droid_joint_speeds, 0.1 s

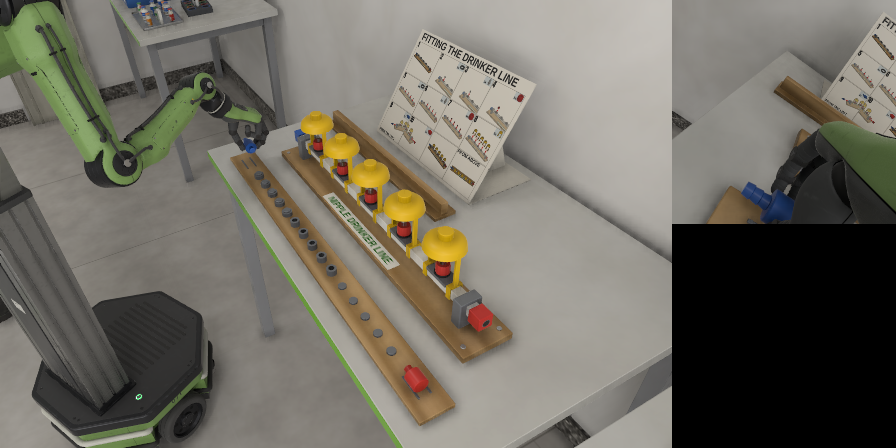R joints -8 21 114 -74 37, 437 -292 61, 1 1 -100, 88 -47 0, 23, tips 15 26 124, 24 64 125, 4 63 125, -10 43 56. Torso joints 786. Base. Camera -424 -1234 786, 61 48 -63, 57 -82 -7

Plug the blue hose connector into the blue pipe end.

[0.37, -0.04, -0.31, 0.00, -0.05, 0.93, 0.000, 0.000, 0.000, 0.000, 0.000, 0.000, 0.000, 0.000, 0.000, 0.000, 0.000, 0.000, 0.000, 0.000, 0.000, 0.00]
